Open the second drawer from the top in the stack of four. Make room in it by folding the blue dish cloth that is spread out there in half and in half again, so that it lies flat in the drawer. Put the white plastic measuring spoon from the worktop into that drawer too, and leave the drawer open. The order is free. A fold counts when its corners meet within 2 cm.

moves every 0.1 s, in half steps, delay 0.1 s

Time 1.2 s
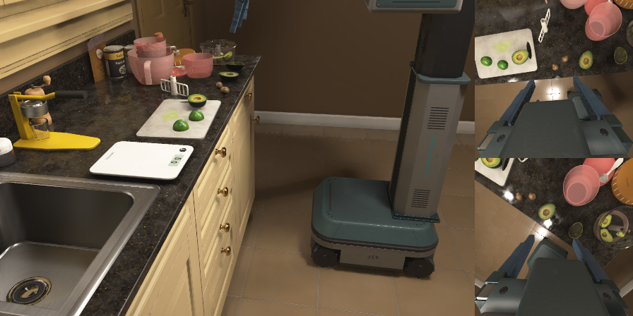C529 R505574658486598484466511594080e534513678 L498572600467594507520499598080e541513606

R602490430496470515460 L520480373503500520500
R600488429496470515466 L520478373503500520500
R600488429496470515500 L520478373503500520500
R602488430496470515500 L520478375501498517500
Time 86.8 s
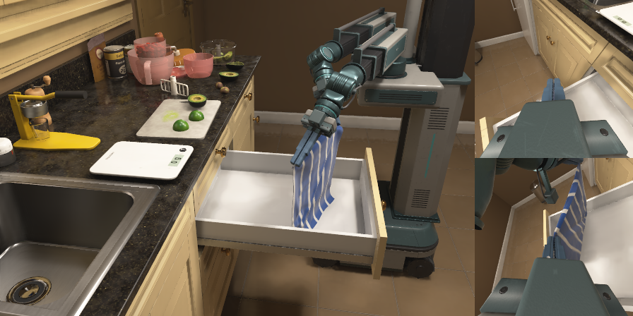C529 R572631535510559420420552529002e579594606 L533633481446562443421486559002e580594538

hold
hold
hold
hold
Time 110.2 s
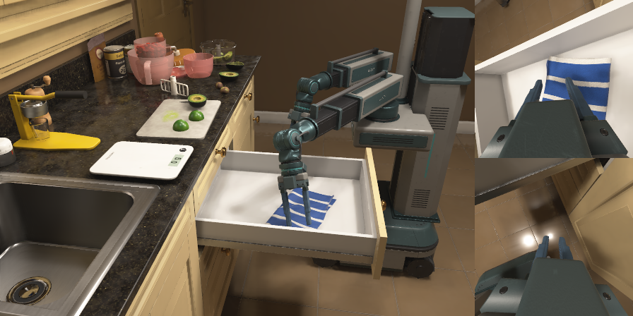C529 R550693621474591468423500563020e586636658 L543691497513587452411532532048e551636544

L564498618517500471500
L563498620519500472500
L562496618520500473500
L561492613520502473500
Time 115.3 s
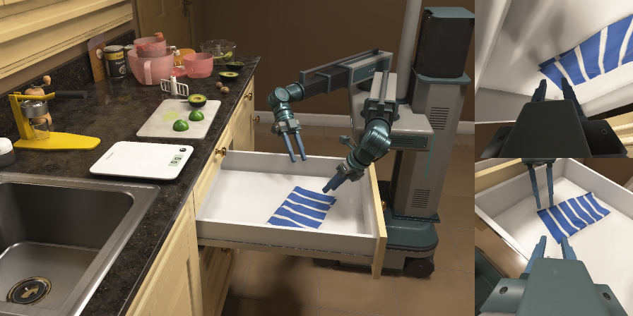C529 R551679563528568432411492455030e552636623 L570690538459585534422488438030e604636540

R499546446532446518500 L504504495506464487500
R499540452531448515500 L503504497503466488500
R500526465526458512500 L502502499502474492500
R498516477519470507500 L502500499502482494500
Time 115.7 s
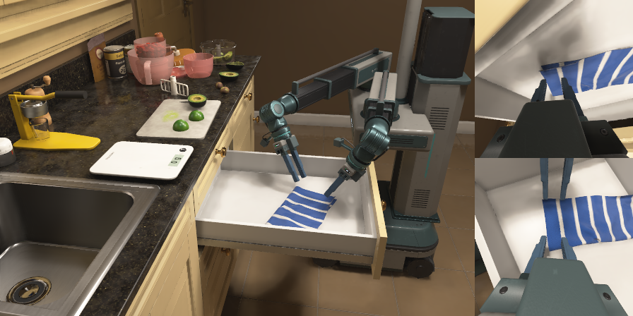C529 R551690551539584463436495423030e543636594 L571692537460588527441498419030e604636543

R501506490512484503500
hold
L502496501500500500500
hold
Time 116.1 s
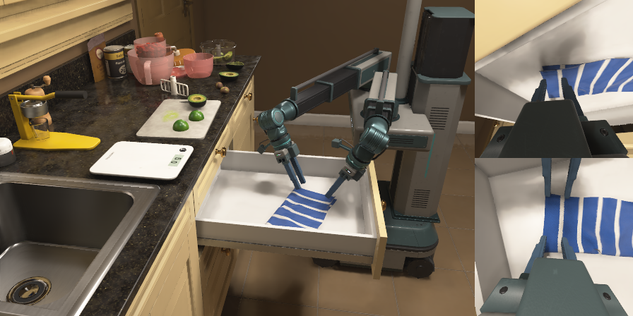C529 R550692548540589477448501414030e541636583 L571692536460588524448500415030e604636544

hold
L499496502
hold
L498496501
L499496502
hold
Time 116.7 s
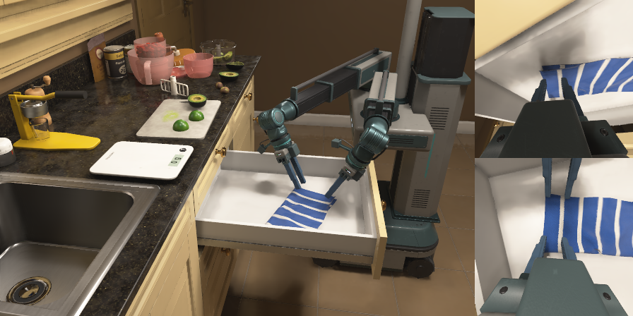C529 R551692548540589477448501414030e541636583 L571692536460588524448500415030e604636544

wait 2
R500500500 L499500502
R502510501e500514500 L499510502e500514500
R501522502e500526500 L502522501e501526498
R501526502e500528500 L502524501e501528498
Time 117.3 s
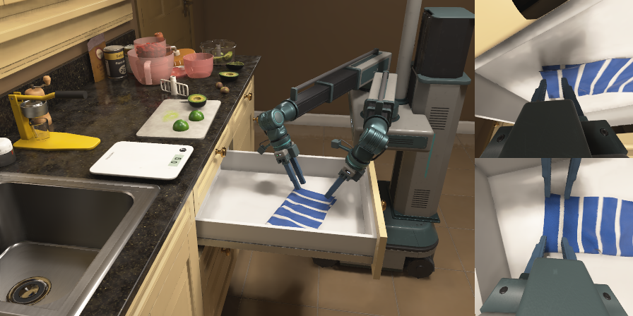C529 R550693548540589477448501415030e541637583 L570693537460588524448500415030e604637544

R500514500e500518500 L499514502e501518498
R500502500 L499502502
hold
hold
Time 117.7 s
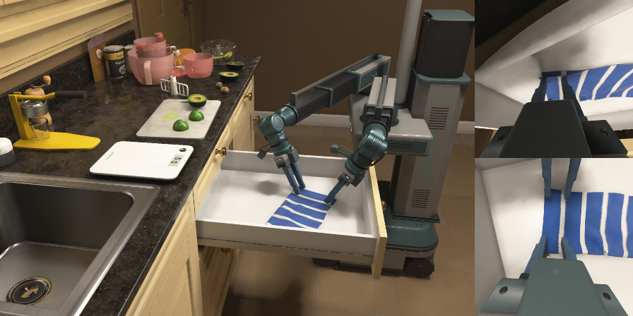C529 R550697548540589477448501415030e541641583 L570697537460588524448500415030e604641545

hold
R501504502502500507500 L502504501495500494500
R501510502507500512500 L501510502493500488500
R501508502505500510500 L501508502495500490500
hold
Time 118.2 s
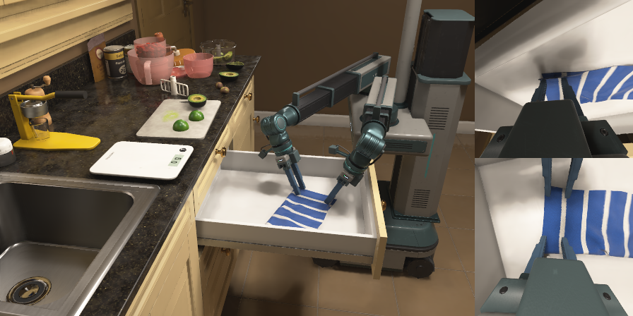C529 R551698548536591479448501414030e543641582 L571698537464591522448500415030e602641546

hold
R495502494501500502490 L497504495497500497490
R493504490503500505490 L493506490495500494490
R493506490503500505490 L493506488497500497490
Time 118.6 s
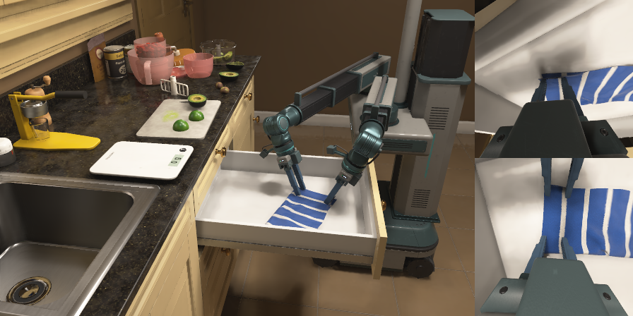C529 R551699548534592480448501415031e544641581 L571699537466592521448500415030e601641546

R496506493501500502490
R495504494499500502490 L496504493498498499490
R495504494499500502490 L497506497499498498490
R495504496499500502490 L497506497499500498490
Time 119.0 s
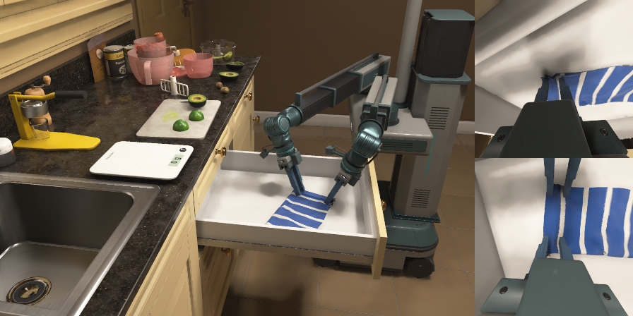C529 R550699547533592481448501414021e544641579 L570699536467592520448500414021e600641545

R497504497499500502491 L497504497499500498490
R497504497499500502494
R497504495499500502494 L497504497499500498493
L497504497499500498494
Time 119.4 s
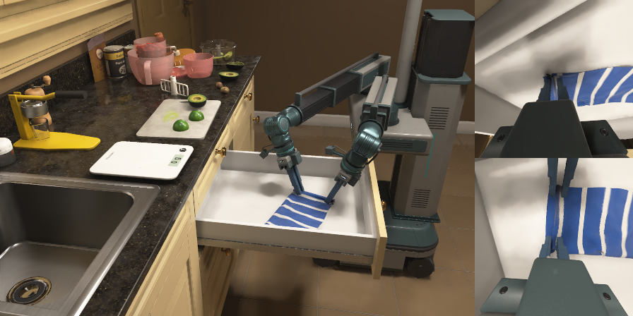C529 R550699547533592481448501414005e544641579 L570699536467592520448500414012e600641545

R497504497 L497504497499500498494
L499504498498500499494
hold
R497504497501500502490
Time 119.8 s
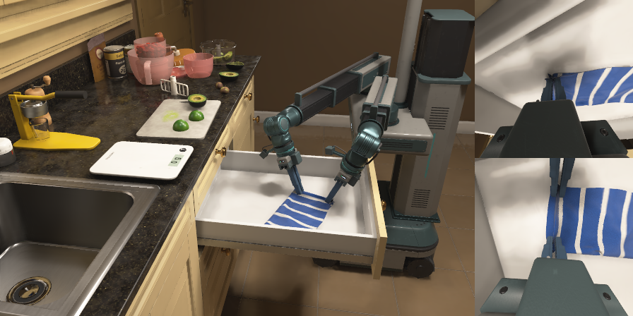C529 R550699547533592480448501414005e544641579 L570699536467592521448500414005e600641545

hold
hold
L497506495499500498500
hold
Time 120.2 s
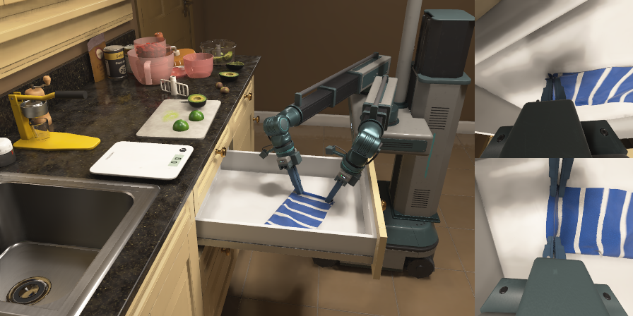C529 R550699547533592480448500414002e544641579 L570699536467592520448500414004e600641545

hold
R497500495494502500500 L494500492501500504500
R496494493486504498500 L493494490504500509500
R494484486478504496500 L489484488506500516500
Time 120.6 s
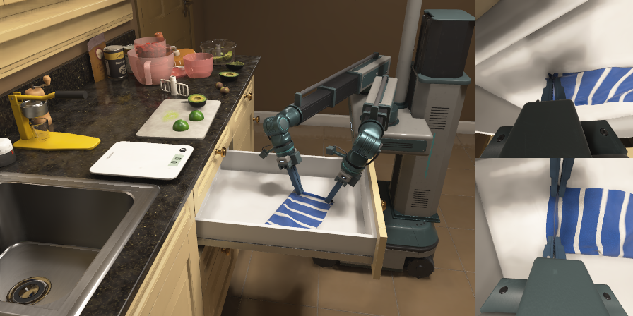C529 R550699546534592478448498415002e544641580 L570698535465591521448500415004e600641544

R492474483473506494500 L487474488508500523500
R492464483469506493500 L487466486509500526495
R492460483466508494500 L488464484509500526500
R490462478468508497500 L485464479508500523500
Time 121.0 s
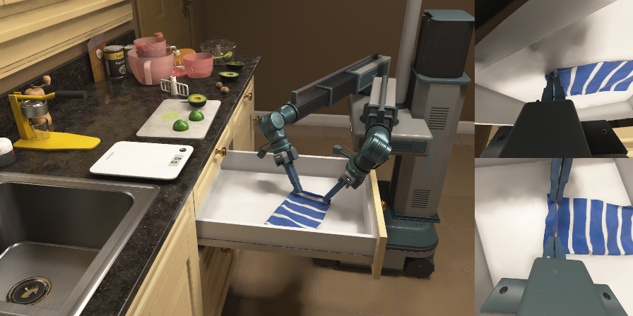C529 R548694542536584459444484419002e542642587 L567694532451583527448497414003e604642539

R488462478471508500500 L484464477506500523500
R489470480479506502500 L487470480503500518500
R491478487485504502500 L491478487503500511500
R495486494 L495486494
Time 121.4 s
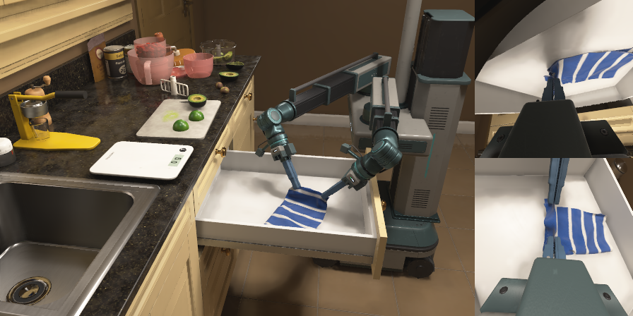C529 R546688538535574443440470426002e541642593 L564688527440574530449493414002e608642533

R498492499498502499500
hold
hold
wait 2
R495496490496502505500 L493496490498500501500
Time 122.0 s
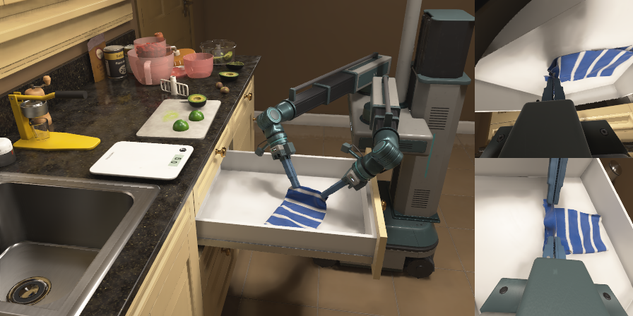C529 R546687537534573441439469427002e541641594 L563687527439573531449493414002e608641531

R486496477495504509500 L486498477
R477498464494508513500 L478498462495500503500
R473500457493512517500 L472498452493500502500
R472500452494512521500 L469500449491500502500
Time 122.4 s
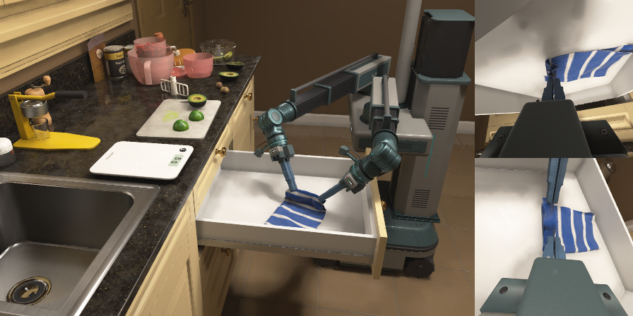C529 R542688532526574438439463430002e541641591 L560688521438573529449490415002e606641528

R472500454496512522500 L470500452492500500500
R477498464499510518500 L478500462494500500500
R484498477498508514500 L484498475494500500500
R493496490500504508500 L493496488
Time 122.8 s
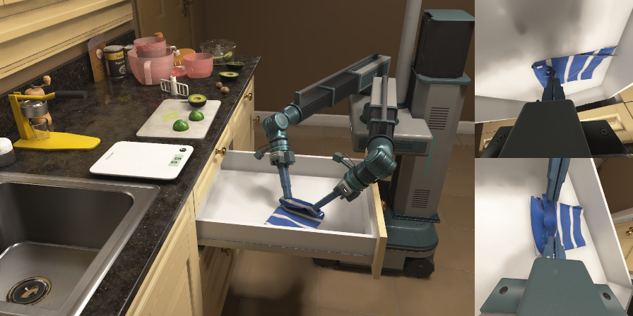C529 R537688523511575434440453436002e544641585 L554689511438575525449486415002e600641519

R497496497 L499496498
R500496500
hold
hold
hold
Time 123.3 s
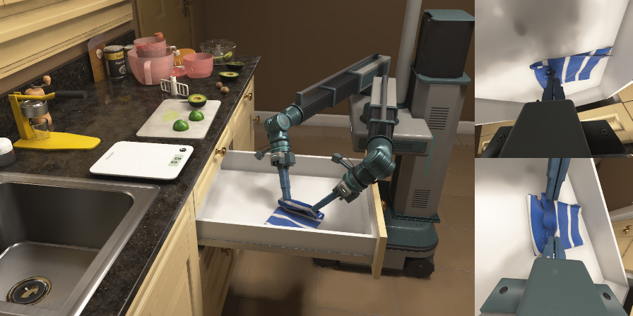C529 R536689522509575434440451436002e545641583 L554689510438575524449485415002e600641519

R496496493499502504500 L496496493
R490498485500504508500 L489498480498500499500
R484500475502506513500 L484500470494500500500
R480502467503510518500 L481502465492500500500
R480504463505510518500 L480504461490500497500
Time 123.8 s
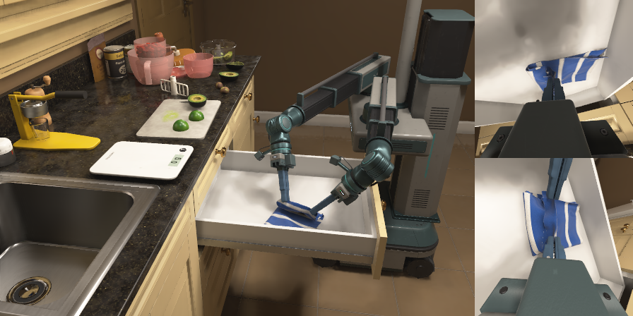C529 R534689519503576435441448438002e547641580 L551689507439575523449484416002e597641516

R478504462507510519500 L478504460490498497500
R477506464509510519500 L480506463491498495500
R481506465511510518500 L481506463489500495500
R484504475511508514500 L484504470491500495500
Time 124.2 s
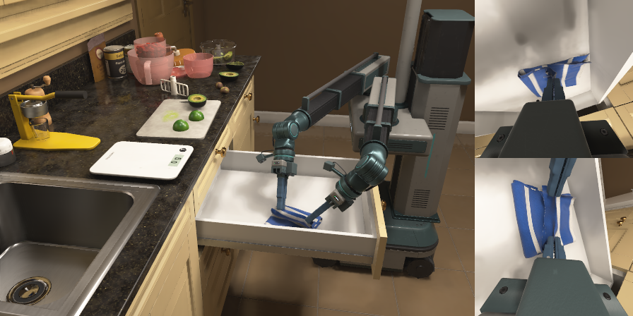C529 R529691510488578439444444439002e550641570 L547691498441578518449480417002e592641510

R490502483508504509500 L489502480495500496500
R494498492
L499496498
hold
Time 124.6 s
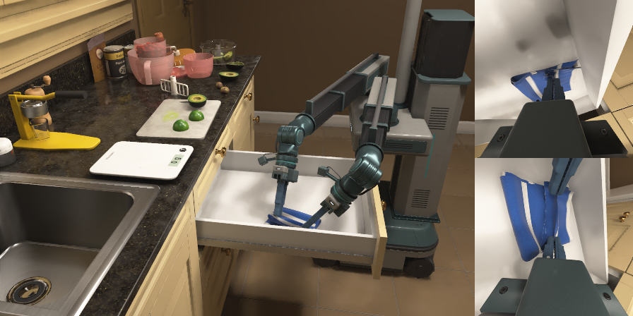C529 R527692506481581444446444437002e552641563 L544692493443581515448478418002e589641507

hold
R497498495502500501500 L497498495496498499500
R493500488504502501500 L493502488495498496500
R490502485506502502500 L490504485495498494500
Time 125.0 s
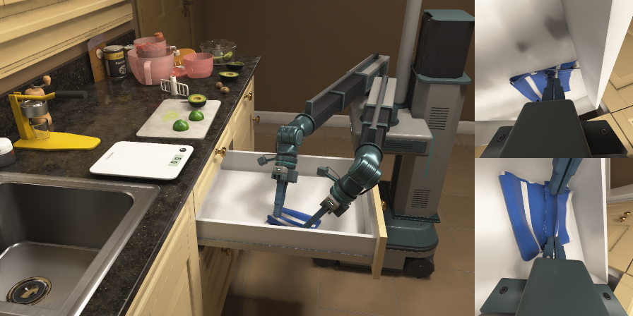C529 R526693505481581445446445437002e551641562 L544693492444581513448478417002e588641507

R490502485506500502522 L490502485495500494522
hold
L499496498498500499500
hold
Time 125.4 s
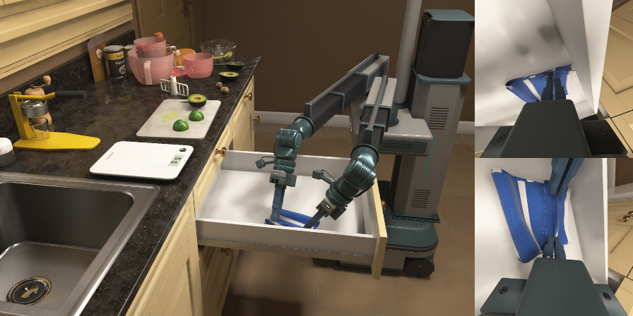C529 R524694502480583448446446435002e550641557 L542694490446583511448477418011e585641506

hold
hold
hold
hold
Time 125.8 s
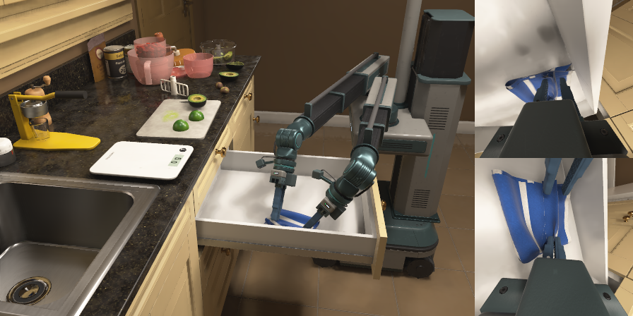C529 R525694503480583448446446435003e550641557 L542694490446583511448477418024e585641506

R500496500
hold
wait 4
L502494501
hold
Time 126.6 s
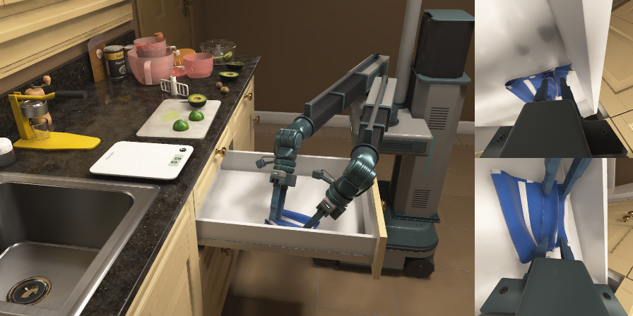C529 R524694502480583448446446435024e550641557 L542694490446583511448477418024e585641506

hold
hold
R501492502 L502490501
R501480502e501484498 L502480501e500484500
R502468501e501474498 L501468502e500474500
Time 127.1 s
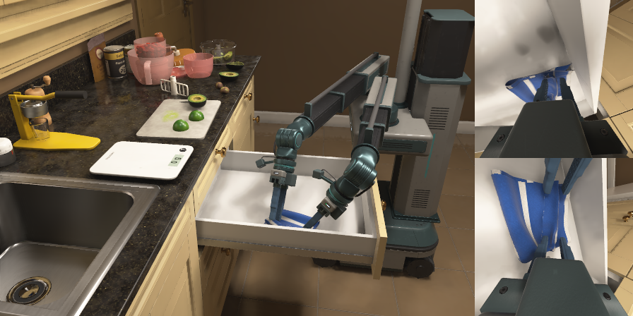C529 R525693502480583448446446435024e550641557 L542693490446583511448477418024e585641506

R500468500e499472496 L501468502e500472500
R500480500e499484496 L501478502e500484500
L500490500
hold
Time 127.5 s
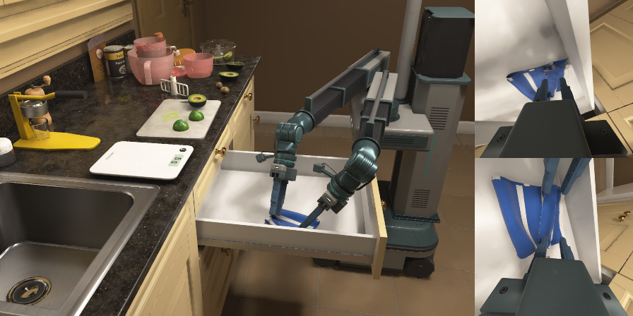C529 R524689502480583448446446435024e550636557 L543689490446583511448477418024e585636506

hold
hold
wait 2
R501494502
R501490502 L501490502
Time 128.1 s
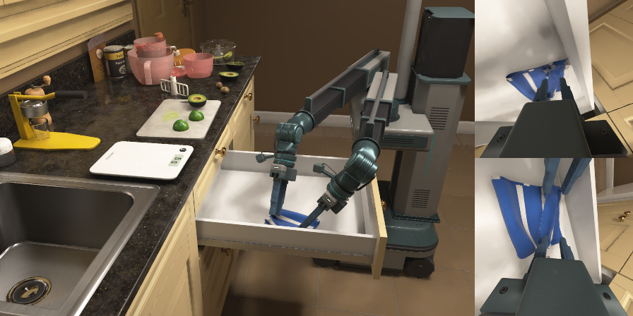C529 R524689502480583448446446435024e550636557 L542689490446583511448477418024e585636506

R499486502 L501486502
R500488500
L500492500
R502496501
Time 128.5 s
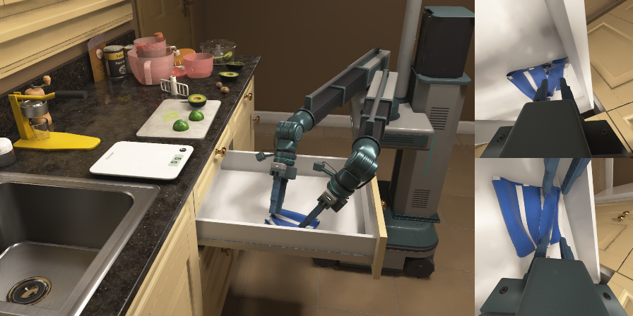C529 R524687502480583448446446436024e550635557 L542688490446583511448477418024e585635506

hold
hold
R507488527493510496500 L500494506491506502500
R513482556486522490500 L499494510480514503500
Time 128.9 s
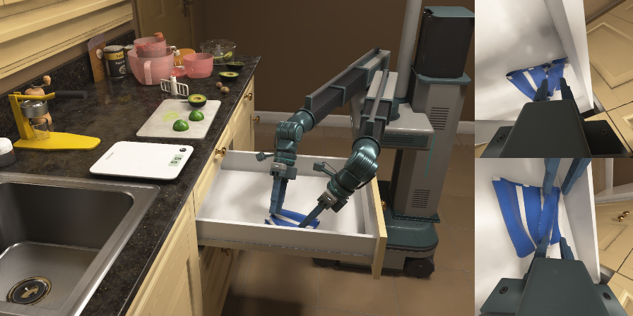C529 R525687503480583447445446436024e550635557 L542688490446583511448476418024e585635506

R519472587477532485500 L497494516470520502500
R522468602470538481500 L497494516466524503500
R525464614465540475500 L497494518462528503500
R529464617464542473500 L497494518460530501500
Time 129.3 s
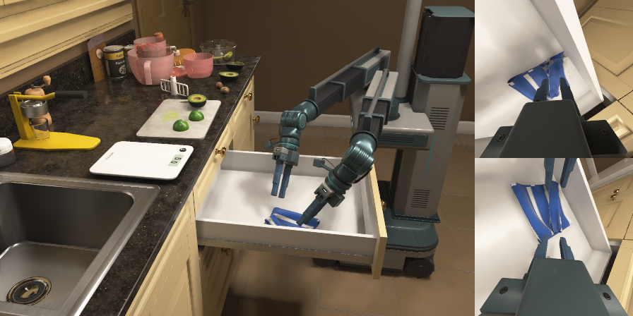C529 R529682521476575439426445462024e556635577 L542688493445583501437459434024e586635513

R526464620467540472500 L497494518459528498500
R526466618467538472500 L497494516459528497500
R526468620467536470500 L497494518460528493500
R528470619470534468500 L497496518461528491500
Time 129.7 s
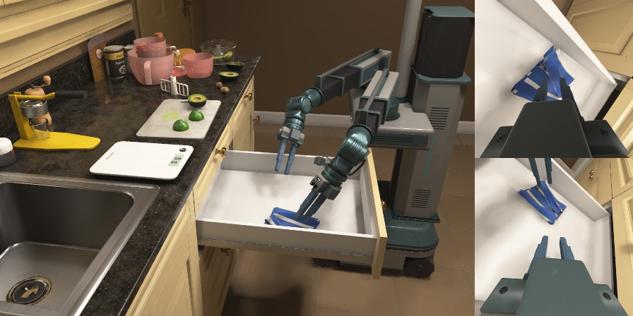C529 R534676547471564429409458499024e566635608 L541687496445583488424445465024e586635524

R528476620473534469500 L497496518462530487500
R529482623476532468500 L497498518461530484500
R529494623482530468500 L499500516462530481500
R528506620491530468500 L499502518465530477540
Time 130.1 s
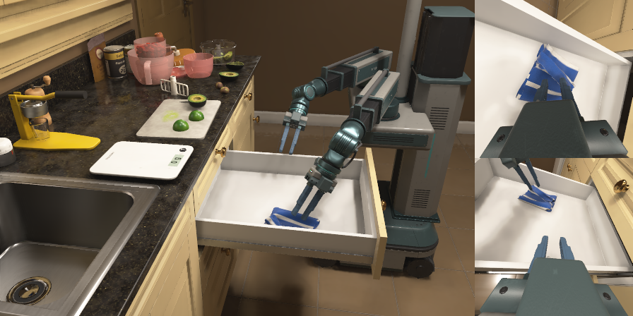C529 R540672573468558425405483528024e576635635 L540687500450583476414448498024e584635535

R526522612500526471500 L499504516469528477540
R522534602510524474500 L499504516472526475540
R522546596520522475500 L501504517474526474540
R523552592528520477500 L499502516477526472540
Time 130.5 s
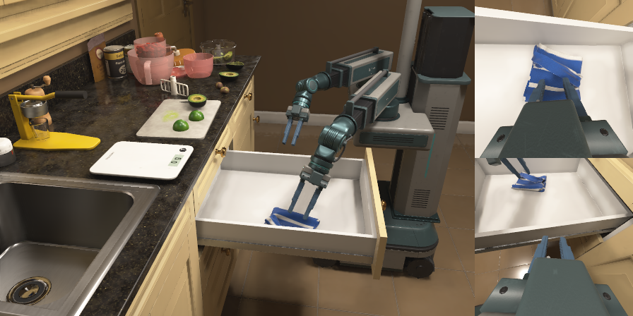C529 R545677596467566433411502546024e583635654 L540689503460585466409467526044e579635543

R521556592535520479500 L499502516479526471529
R521556592540520478500 L502500515481524472500
R519546578537518481500 L502500513484520475500
R516534561530514484500 L501502511492518477500
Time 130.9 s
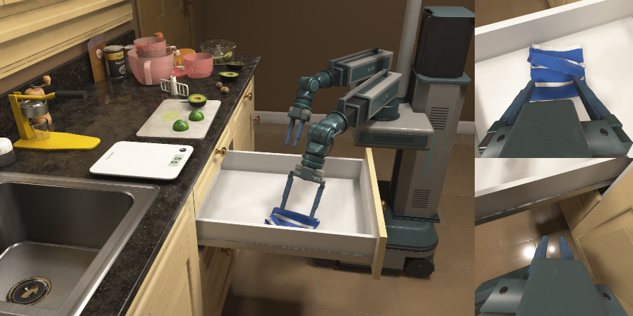C529 R549689615470585457419502559024e586635659 L540690506471587460412491546080e574635550

R509518534517508490500 L500520508511510478500
L501532502532504476500
R501500502 L500534500543500473500
L500526500543500473500
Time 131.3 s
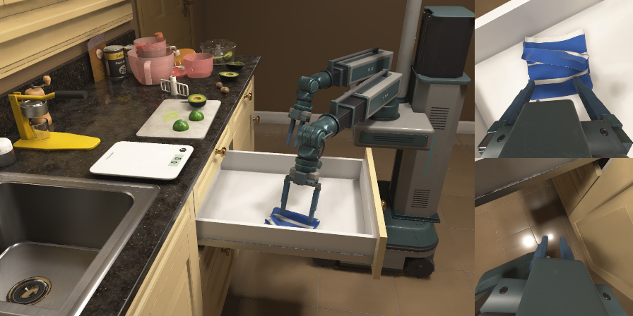C529 R550692621473591467423500563024e586635658 L540695507484595473415500552080e567635545

L501514502538500476500
L500504500533500480500
L494498492520500489500
L489496482
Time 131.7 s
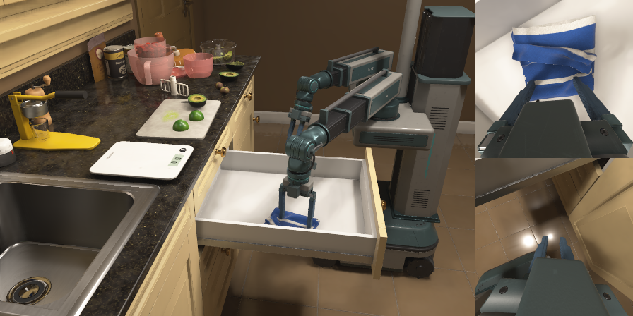C529 R550692621473591468423500563024e586635658 L540698507499600499415500552080e556635528

L484496475
L482496470
L479496465
L480496467
